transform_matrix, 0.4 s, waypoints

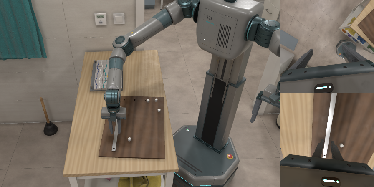R 701 -214 62, 0 0 -100, -65 76 0, 31. L 539 489 476, 0 0 -100, 0 -100 0, 128. Base. Camera 1397 626 1262, -56 -52 -65, -68 73 0
right matrix: -0.762 -0.648 -0.001 0.701 -0.648 0.762 -0.001 -0.214 0.002 0.000 -1.000 0.062; gripper: 0.031
left matrix: 1.000 0.000 -0.002 0.539 0.000 -1.000 -0.002 0.489 -0.002 0.002 -1.000 0.476; gripper: 0.128
base: 0.000 0.000 0.000

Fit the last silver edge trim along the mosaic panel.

right matrix: -0.762 -0.648 -0.001 0.700 -0.648 0.762 -0.001 -0.218 0.002 0.000 -1.000 0.031
left matrix: 1.000 0.000 -0.001 0.539 0.000 -1.000 -0.001 0.489 -0.001 0.001 -1.000 0.476
